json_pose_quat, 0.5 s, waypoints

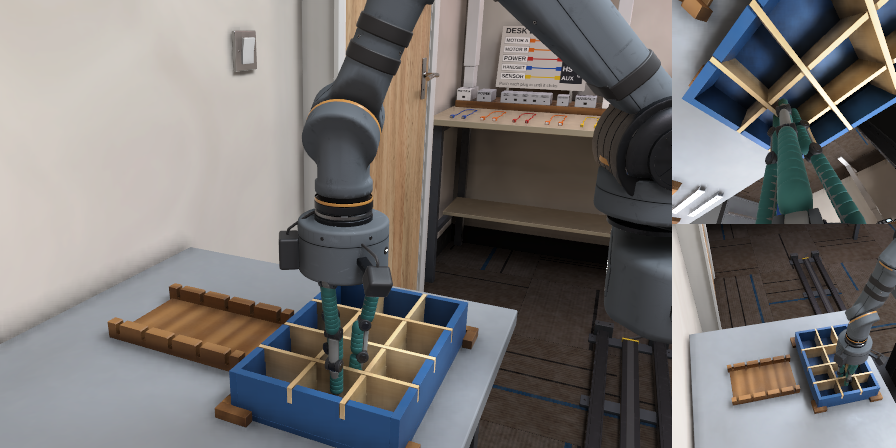R 426 237 46, 0 0 -100, 0 -100 0, 17. Base. Camera 172 799 447, 40 -86 -32, -90 -43 0
{"arm": {"position": [0.426, 0.237, 0.046], "rotation": [0.000, 1.000, -0.001, -0.001], "gripper": 0.017}, "base": [0.000, 0.000, 0.000]}

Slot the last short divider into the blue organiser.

{"arm": {"position": [0.426, 0.238, 0.044], "gripper": 0.024}}
